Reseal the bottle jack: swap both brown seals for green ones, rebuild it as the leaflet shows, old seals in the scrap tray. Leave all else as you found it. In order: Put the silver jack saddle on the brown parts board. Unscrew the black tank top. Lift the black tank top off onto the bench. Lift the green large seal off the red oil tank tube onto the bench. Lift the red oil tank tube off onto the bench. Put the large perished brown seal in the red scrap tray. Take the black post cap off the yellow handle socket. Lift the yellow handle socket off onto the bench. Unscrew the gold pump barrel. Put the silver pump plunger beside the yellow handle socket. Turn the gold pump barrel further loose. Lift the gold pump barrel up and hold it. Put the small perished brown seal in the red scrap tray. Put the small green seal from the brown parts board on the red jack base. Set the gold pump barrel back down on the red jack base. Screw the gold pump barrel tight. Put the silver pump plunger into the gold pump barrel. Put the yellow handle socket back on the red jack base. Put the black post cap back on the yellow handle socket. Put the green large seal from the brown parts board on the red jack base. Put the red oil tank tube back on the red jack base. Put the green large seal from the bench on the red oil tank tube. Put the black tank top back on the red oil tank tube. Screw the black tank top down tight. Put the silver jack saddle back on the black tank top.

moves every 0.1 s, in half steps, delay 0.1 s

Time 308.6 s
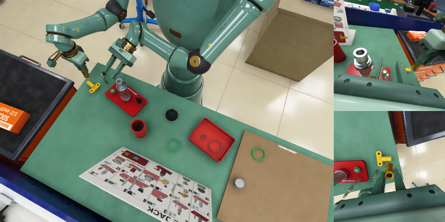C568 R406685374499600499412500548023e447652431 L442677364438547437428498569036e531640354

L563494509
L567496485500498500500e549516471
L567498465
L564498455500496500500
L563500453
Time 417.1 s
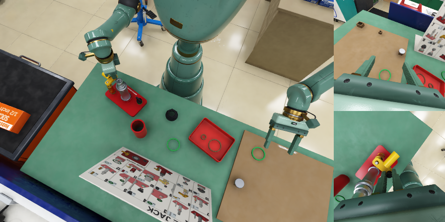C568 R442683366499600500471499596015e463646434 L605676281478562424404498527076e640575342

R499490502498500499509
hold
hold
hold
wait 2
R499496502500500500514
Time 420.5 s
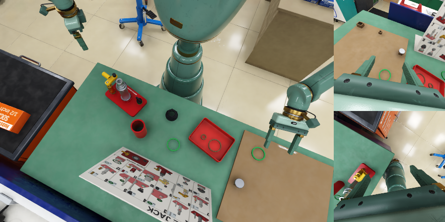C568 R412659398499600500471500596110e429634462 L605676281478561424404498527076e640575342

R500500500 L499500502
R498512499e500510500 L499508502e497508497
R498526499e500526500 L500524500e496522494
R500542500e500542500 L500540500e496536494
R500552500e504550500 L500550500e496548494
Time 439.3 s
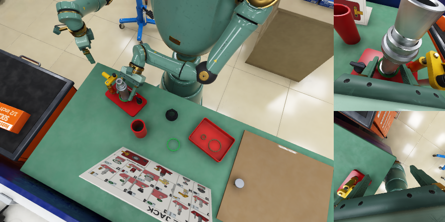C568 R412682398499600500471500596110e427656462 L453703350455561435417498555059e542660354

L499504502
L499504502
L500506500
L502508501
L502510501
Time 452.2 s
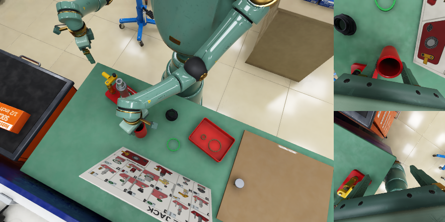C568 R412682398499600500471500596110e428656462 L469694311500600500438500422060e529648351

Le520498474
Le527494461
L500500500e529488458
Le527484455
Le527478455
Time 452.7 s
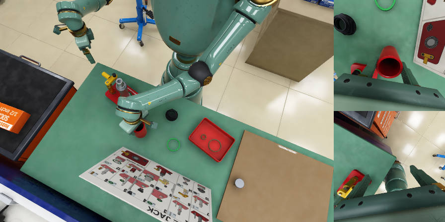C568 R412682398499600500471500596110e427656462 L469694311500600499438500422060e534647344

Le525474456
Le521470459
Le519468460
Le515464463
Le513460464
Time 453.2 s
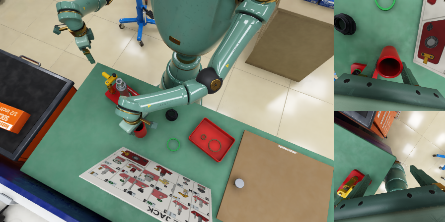C568 R412682398499600500471500596110e427656462 L469694311500600499438499422060e539640333

Le509458469
L502490501
L501474503e506478485
L498452504
L495430507
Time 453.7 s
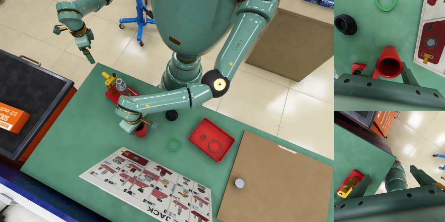C568 R412682398499600500471499596110e427656462 L469693311500600500438500421060e541632326

L495422507
L497424503
L497428501
L497426503
L490430518
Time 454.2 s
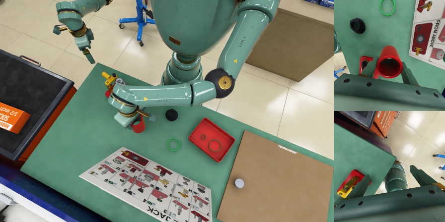C568 R412682398499600500471499596110e427656462 L468676312500600500438500421060e542625322

L483436534
L480438544
L480438544
L482438542e483454499
L480440542
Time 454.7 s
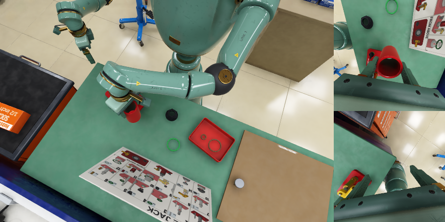C568 R412682398499600500471499596110e427656462 L465660320501600500438500421060e539616321

L480440544
L478444547
L477458551
L476480557
L476494562
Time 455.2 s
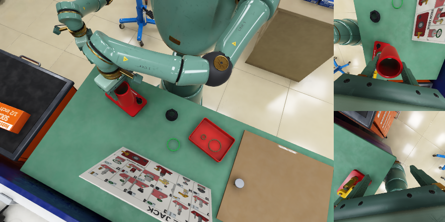C568 R412682398499600500471499596110e428656462 L459647331500600499438500422060e533605323

L477496564
L475494565
L474494563
L478494552
L484494539
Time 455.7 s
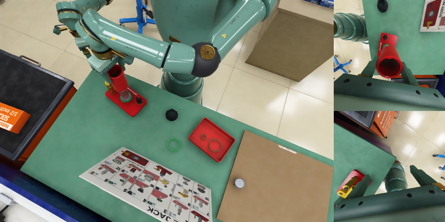C568 R412682398499600500471499596110e428656462 L453647348500600499438500422060e524604329

L492494520
L499496508
hold
hold
hold
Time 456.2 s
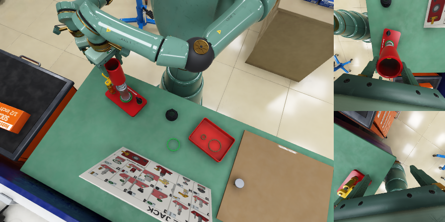C568 R412682398499600500471499596110e428656462 L450646353500600500438500422060e522603331

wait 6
L502502501
L502508501
L500516500
L500522500
L502524501
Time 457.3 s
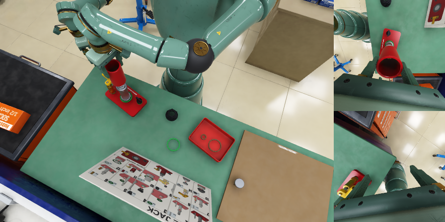C568 R412682398499600500471499596110e428656462 L450649353500600500438500422060e522604331

L504524502
L504526502
L502524501
L502518501
L501512503
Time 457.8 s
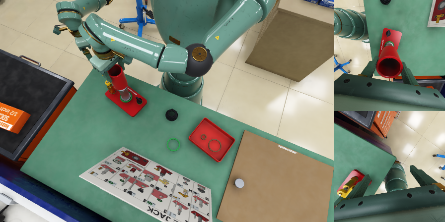C568 R412682398499600500471499596110e428656462 L450656353500600500438500422060e522610332

hold
L502500501
hold
L502496501
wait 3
L504494502
hold
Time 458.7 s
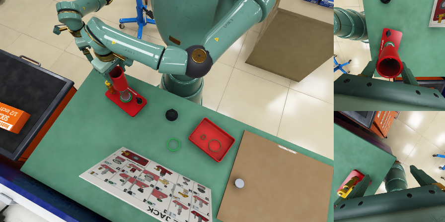C568 R412682398499600500471499596110e428656462 L451658353500600500438500422060e523611332

hold
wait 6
L500498500
hold
L497500501
L497502501
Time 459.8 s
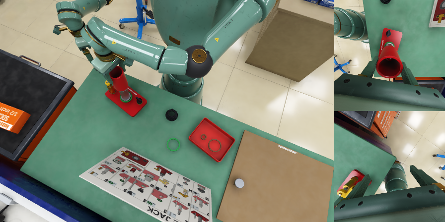C568 R412682398499600500471499596110e428656462 L451658353500600500438500422060e523611332

L498504499
L500504500
L500504500
L502504501
L502504501
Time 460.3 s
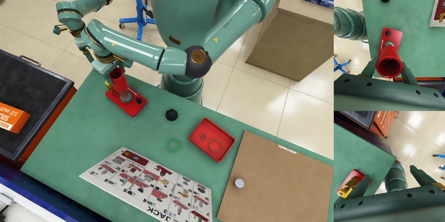C568 R412682398499600500471499596110e428656462 L450660353500600500438500422060e522612333

L502504501
L500502500
hold
hold
L499496502499500502500
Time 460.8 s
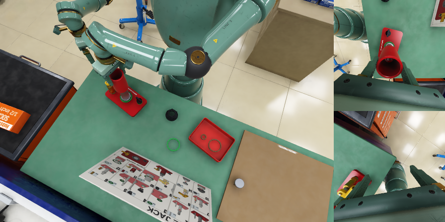C568 R412682398499600500471499596110e428656462 L450662353501600500438500422060e522613333

hold
hold
L500502500
L500508500
L501518503e503522503
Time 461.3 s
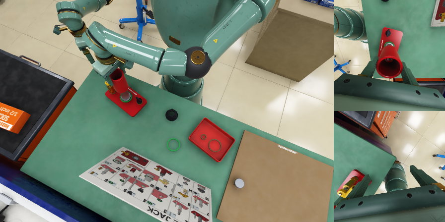C568 R412682398499600500471499596110e428656462 L450663353500600500438500422060e522613333

L501522503
L501524503
L501524503
L502524501
L502526501
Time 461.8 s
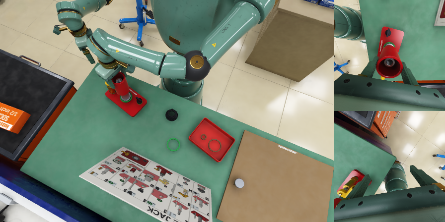C568 R412682398499600500471499596110e428656462 L450669353500600499438499422060e523619334

L500524500
L503524499
L503524499
L502526501
L502526501
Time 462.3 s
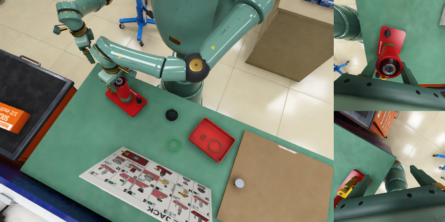C568 R412682398499600500471499596110e428656462 L450677353500600500438499422060e524623335

L500522500
L500516500
L499512502
hold
hold
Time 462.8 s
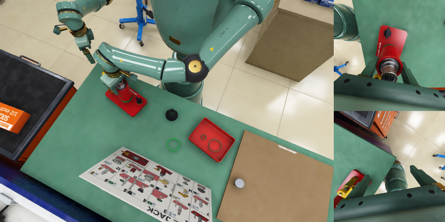C568 R412682398499600500471499596110e428656462 L450683353500600500438500422060e524626337

L500496500
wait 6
L500498500
L502500501
L502502501
L500504500
L500504500
L502504501
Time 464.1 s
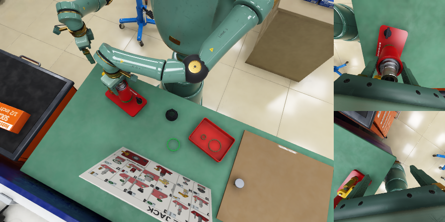C568 R412682398499600500471499596110e428656462 L450684353500600500438500422060e524627337

L502504501
L502504501
L501504503
L501504503
L502502501
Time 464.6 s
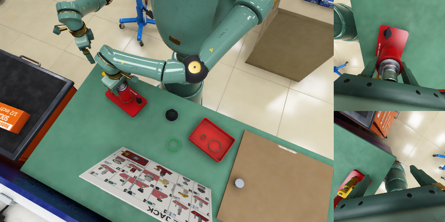C568 R412682398499600500471499596110e428656462 L450686353500600500438500422060e524628338

L502500501
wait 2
L500502500
hold
L500504500
L500506500
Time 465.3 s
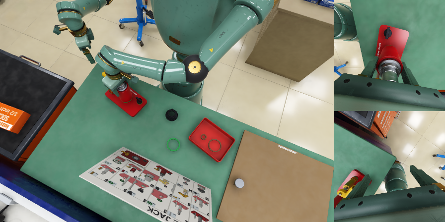C568 R412682398499600500471500596110e428656462 L450686353500600500438500422060e524629338

L500508500
L500510500
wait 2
L500506500500500500515
L500502500
L500500500
hold
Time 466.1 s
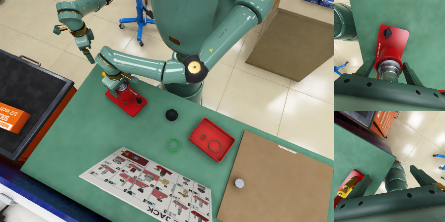C568 R412682398499600500471499596110e428656462 L450687353500600500438500422075e524629338

hold
hold
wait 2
L503492499
L506486496
L508478492
